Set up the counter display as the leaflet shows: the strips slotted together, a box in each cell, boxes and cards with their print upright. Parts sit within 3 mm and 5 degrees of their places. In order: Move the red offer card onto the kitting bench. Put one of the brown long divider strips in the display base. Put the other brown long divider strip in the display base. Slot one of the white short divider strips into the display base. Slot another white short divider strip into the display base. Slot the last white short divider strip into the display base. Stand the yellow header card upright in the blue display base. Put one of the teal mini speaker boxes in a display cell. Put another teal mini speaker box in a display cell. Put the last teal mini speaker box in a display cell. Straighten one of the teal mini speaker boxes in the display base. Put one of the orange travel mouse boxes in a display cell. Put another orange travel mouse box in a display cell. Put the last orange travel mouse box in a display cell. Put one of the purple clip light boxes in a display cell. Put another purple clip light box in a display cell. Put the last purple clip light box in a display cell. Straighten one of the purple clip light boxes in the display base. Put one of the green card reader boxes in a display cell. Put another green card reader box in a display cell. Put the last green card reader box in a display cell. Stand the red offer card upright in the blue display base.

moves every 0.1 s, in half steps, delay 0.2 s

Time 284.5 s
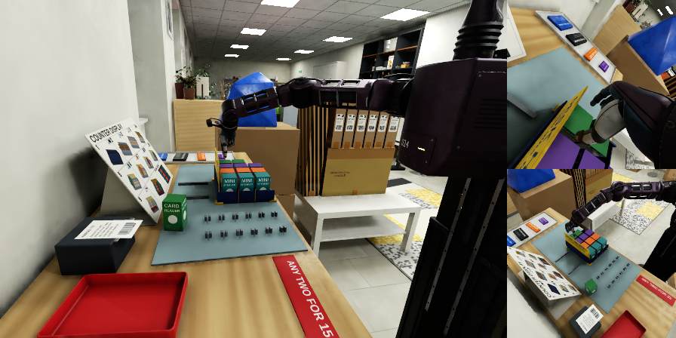C518 R470558494501600496476504597035t512507605i512571606m505537556r491535550l482534545e543497469

R477452409505462496500t501498500m500499504r500499504l500500501e495462485
R476464405505462496500t501497500i500503500l501500501
R476474407505462497500l501500501
R478480406505462497500t500498500i500502500m500500501r500500501l500500501
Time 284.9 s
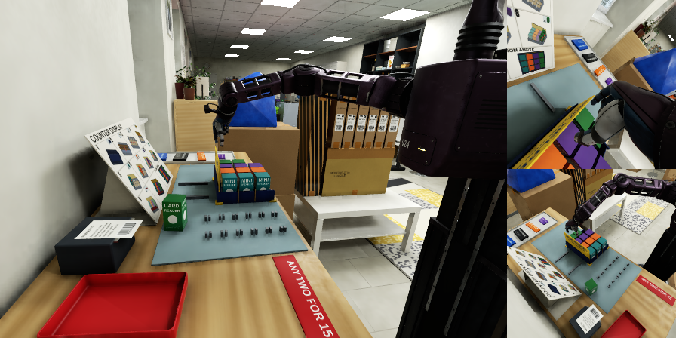C518 R466547477504600501453501588038t512504605i512574606m505536562r491534554l482533547e542489466

R478488406505460497500l500500501
R478496406505460497500t500499500i500501500l500500501e482490469
R477506404505462497500t500499500l500500501
R477512404505462497500i500501500
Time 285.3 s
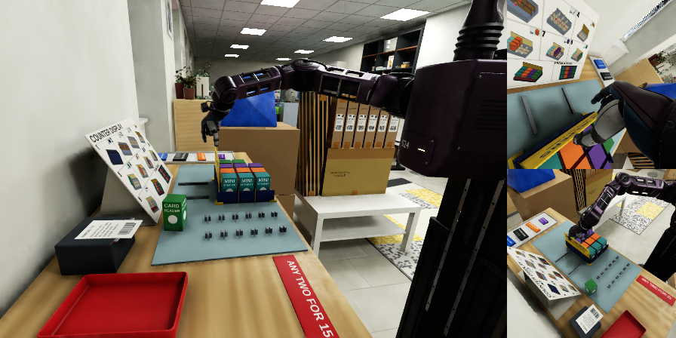C518 R461545458505600506429499571041t513502605i512576606m505536562r491534555l482533548e539486461

R476520407505462497500l501500501
R476524407505462497500
R478532406505462497500e475518450
R477536404505460497500e478520446
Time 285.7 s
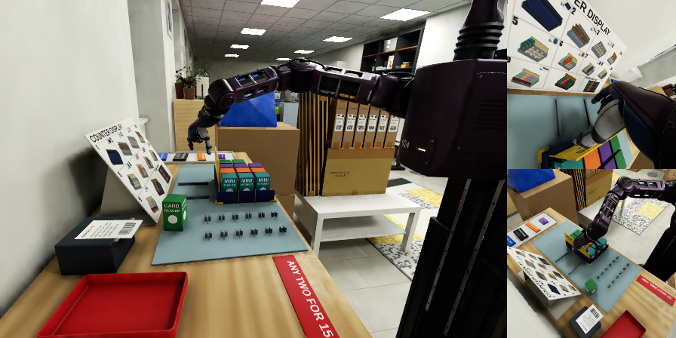C518 R456549438505599512413498549043t513501605i512577606m505536562r491534555l482533549e534489452

R478542406505460497500
R479546408505462497500
R478546410506464499500
R481544416504466500500
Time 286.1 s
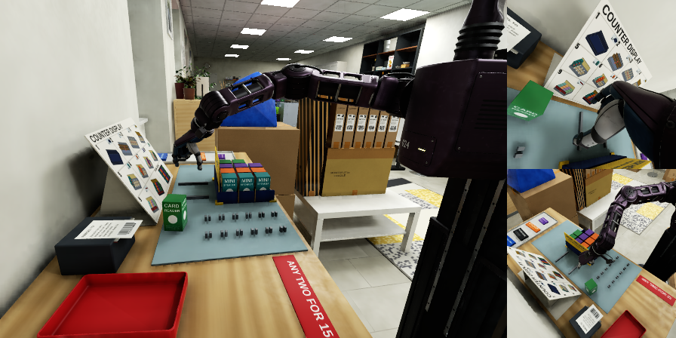C518 R450559416503598518402500518043t513501605i512577606m505536563r491534555l482533549e529495439

R485536434504472498500
R491524455502482499500
R497512477501490502500
hold
